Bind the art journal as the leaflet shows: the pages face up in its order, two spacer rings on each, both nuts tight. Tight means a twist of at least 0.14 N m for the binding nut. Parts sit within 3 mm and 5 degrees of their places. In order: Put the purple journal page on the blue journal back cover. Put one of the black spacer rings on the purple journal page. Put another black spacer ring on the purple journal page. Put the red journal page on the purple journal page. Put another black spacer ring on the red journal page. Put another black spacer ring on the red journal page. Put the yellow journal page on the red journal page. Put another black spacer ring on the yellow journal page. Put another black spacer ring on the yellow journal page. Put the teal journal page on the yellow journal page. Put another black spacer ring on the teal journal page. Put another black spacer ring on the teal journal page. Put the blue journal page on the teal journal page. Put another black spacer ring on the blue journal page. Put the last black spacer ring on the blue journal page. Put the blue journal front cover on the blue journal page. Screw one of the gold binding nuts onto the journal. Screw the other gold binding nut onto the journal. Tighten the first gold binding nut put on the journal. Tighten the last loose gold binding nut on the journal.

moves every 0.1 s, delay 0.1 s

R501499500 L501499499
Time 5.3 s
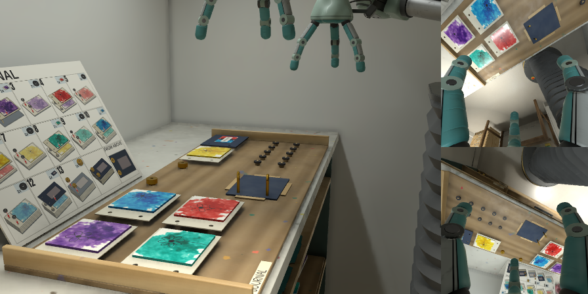C514 R560518520500600500463500407142t500418647i571541647m429541647e603478572 L510501448500600500537500593142t500582647i571459647m429459647e531457382

B504500501
B513498504
B525497508
R497501501 B535496510
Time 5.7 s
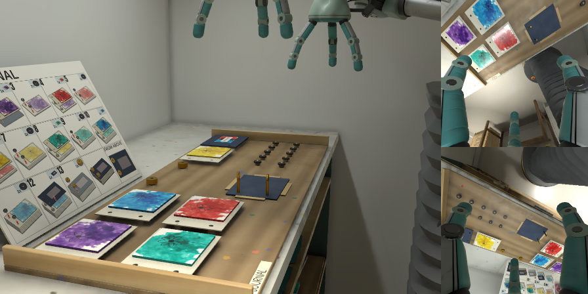C514 R555518521500600500464500407142t500418647i571541647m429541647e596479574 L507500448500600500536500593142t500582647i571459647m429459647e527457384

B540495512
B541495512
B537496511
B528497508
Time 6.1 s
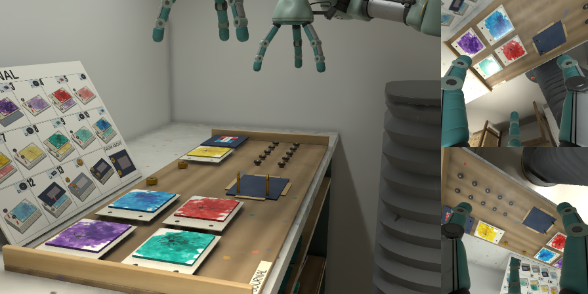C514 R535519527501600500467500406142t500418647i571541647m429541647e577478580 L489502453501600500533500594142t500582647i571459647m429459647e514457388

B515498505
hold
hold
hold
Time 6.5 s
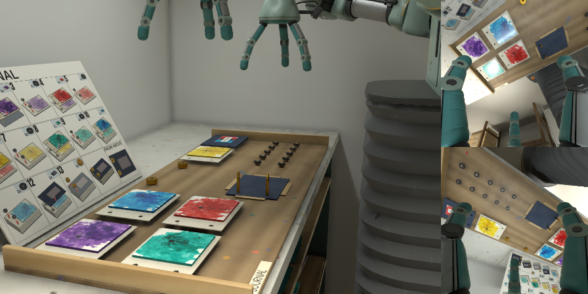C514 R533518527500600500468500405142t500418647i571541647m429541647e573478582 L488500453500600500532500595142t500582647i571459647m429459647e511457388

hold
hold
hold
hold
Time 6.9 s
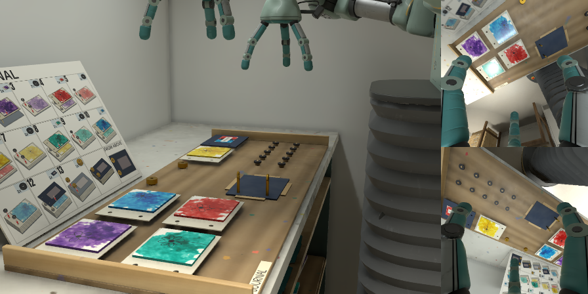C514 R532519527500600500468500405142t500418647i571541647m429541647e572479581 L487501453500600500532500595142t500582647i571459647m429459647e511457389

hold
hold
hold
L501499500
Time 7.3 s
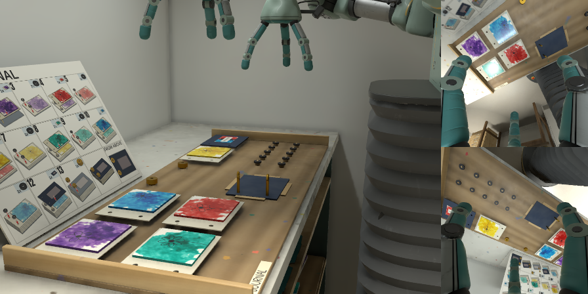C514 R533518527500600500468500405142t500418647i571541647m429541647e573478581 L487501453500600500532500595142t500582647i571459647m429459647e511457388

hold
R501502504t500508500i493496500m507496500 L499503498t500495500i496503500m504503500
R503508511t500512500i490494500m510494500 L495509494
R505517524t500511500i490495500m510495500 L488519488t500495500i496502500m504502500
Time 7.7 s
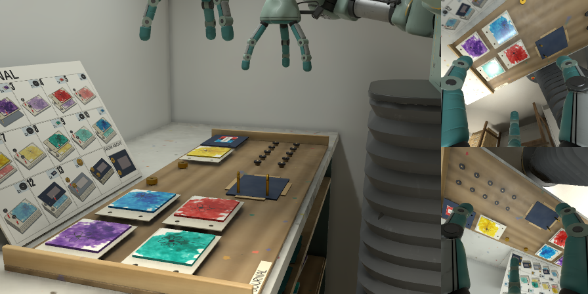C514 R533520529500600500468500405133t500426647i564537647m436537647e574479582 L486502452500600500532500595140t500578647i568461647m432461647e511458388

R506526536t500508499i491495499m509495499 L481530483t500497500i496502500m504502500
R506533546t500506500i491495500m509495500 L475539479t500497500
R506537551t500505500i491494500m509494500 L471544476t500496501i492504502m508504502
R507538552t500506500i490494500m510494500 L469546475499500501500t500499500i499500500m501500500
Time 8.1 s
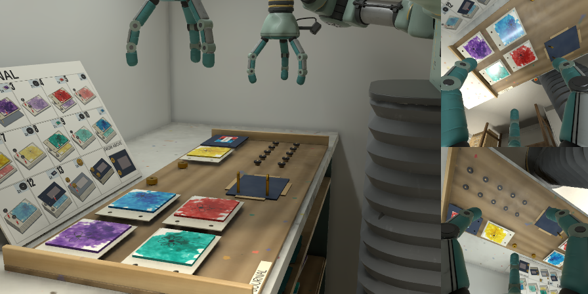C514 R534531544500600500468500405110t500435647i553531647m447531647e585486590 L478515446501600500532500595130t500574647i563464647m437464647e509466383

R507538553t500507500i490494500m510494500 L469546474t500496501i493504501m507504501
R507537553t500508500i490494500m510494500 L469546474t500489502i485509502m515509502
R508537554t500508500i490494500m510494500 L469546475t500501499i503498499m497498499
R508538553t500508500i490494500m510494500 L468547475
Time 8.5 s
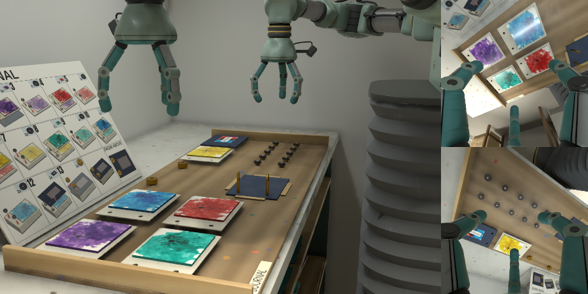C514 R537545563500600500468500405085t500444647i541524647m459524647e598494597 L466532437500600499532501595110t500567648i553469649m447469649e507476380

R508539553t500508500i489494500m511494500 L468548475
R507541548t500508500i489494500m511494500 L468548474
R505544541t500511500i490494500m510494500 L469547475499500501500t500501500
R504542529t500512500i495497500m505497500 L472547477
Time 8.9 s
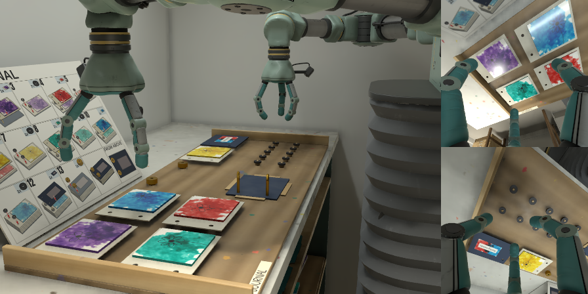C514 R539560581501600500468500405059t500455647i529517647m471517647e607500599 L454550428500600499532501595131t500573646i563463647m437463647e506486380

R502535517t500512500i496498500m504498500 L475547480
R501523507t500512500 L482542485
Rt500505498i491495497m509495497 L490533490
R501502499t500503500i499500500m501500500 L497521495
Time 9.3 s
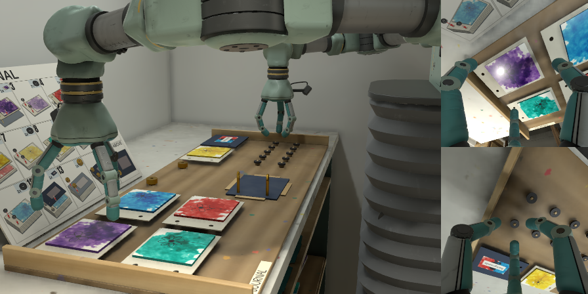C514 R539571586501600500468500405042t500469646i524514646m476514646e608504599 L446566422500600498532502595131t500574647i563463647m437463647e504495383

Rt500502500
hold
L501499500
hold
hold
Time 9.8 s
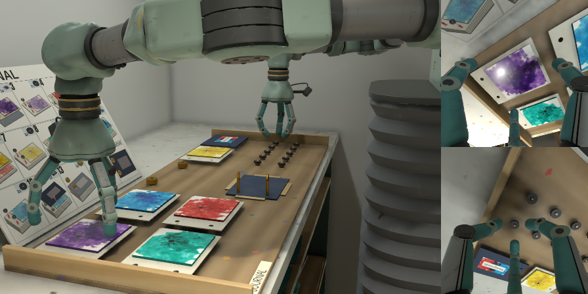C514 R539571586500600500468500405042t500471646i524515647m475515647e609504599 L446569422500600498532502595131t500574647i563463647m437463647e504497383

hold
hold
R501497499 L503497499
hold
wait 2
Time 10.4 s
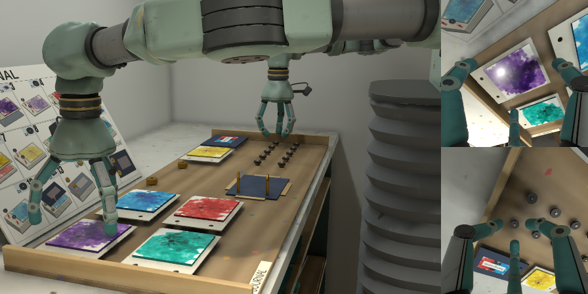C514 R539570586500600500468500405042t500471646i525515647m475515647e609504599 L446568422499600498532502595131t500574647i563463647m437463647e504497383

hold
L501503499
L501508498
L502515498
L503518497
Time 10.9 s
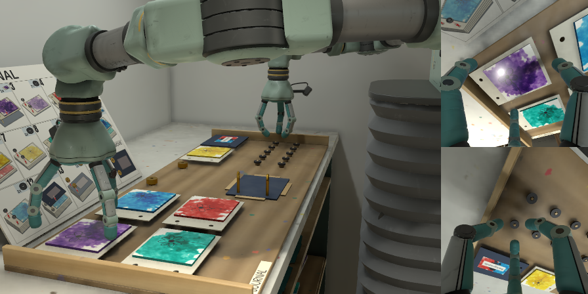C514 R539570586500600500468500405042t500471646i525515647m475515647e609504599 L446571421500600498532502595131t500574647i563463647m437463647e504499383

L503517498
L502513498
L501507499
L501502499
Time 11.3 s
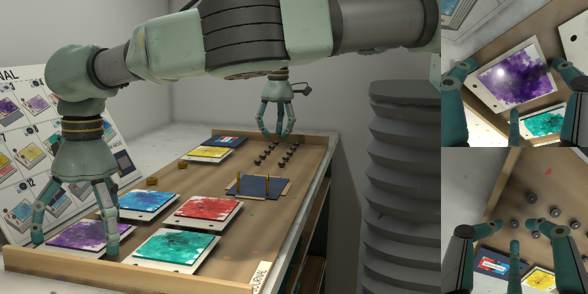C514 R539570586500600500468500405042t500471646i525515647m475515647e609504599 L447577421500600498532502595131t500574647i563463647m437463647e505502383

hold
hold
Lt500490500i493504500m507504500
Lt500487500i490506500m510506500
L501499500t500489500i490506500m510506500
